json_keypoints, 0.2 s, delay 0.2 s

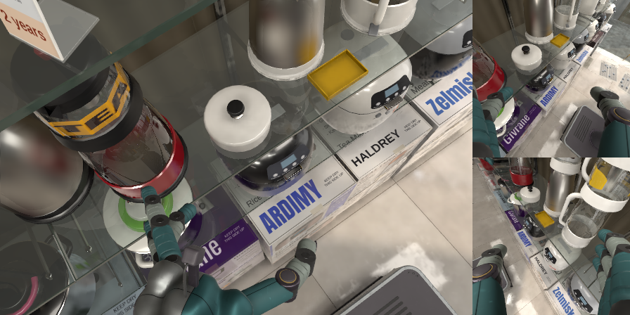R 622 -453 1295, 54 61 -59, 80 -58 13, 202, tips 0 -119 232, 37 116 235, 0 116 235, -37 116 235. L 596 235 1228, 43 -65 -62, -79 -60 8, 181, tips 0 107 232, 37 -164 207, 0 -102 235, -37 -164 207. Camera 475 249 1860, 35 -12 -93, -56 -83 -10
{"right": {"points": [558.2, -525.5, 1365.3, 533.4, -388.4, 1280.0, 711.4, -517.2, 1309.3], "thumb": [0.0, -119.0, 232.1], "index": [36.8, 116.3, 234.7], "middle": [0.0, 116.3, 234.7], "ring": [-36.8, 116.3, 234.7]}, "left": {"points": [544.0, 313.3, 1303.3, 516.1, 174.5, 1236.8, 675.2, 295.5, 1220.0], "thumb": [0.0, 106.6, 232.4], "index": [36.8, -163.9, 207.0], "middle": [0.0, -102.3, 234.9], "ring": [-36.8, -164.0, 206.9]}}

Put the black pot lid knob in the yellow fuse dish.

{"right": {"points": [558.2, -526.1, 1365.1, 533.3, -388.9, 1279.9, 711.5, -517.5, 1309.3]}, "left": {"points": [570.8, 253.2, 1285.8, 573.3, 125.5, 1210.5, 678.3, 261.9, 1184.0], "thumb": [0.0, 95.7, 231.6], "index": [36.9, -164.2, 206.9], "middle": [0.0, -84.1, 234.8], "ring": [-36.9, -164.2, 206.9]}}
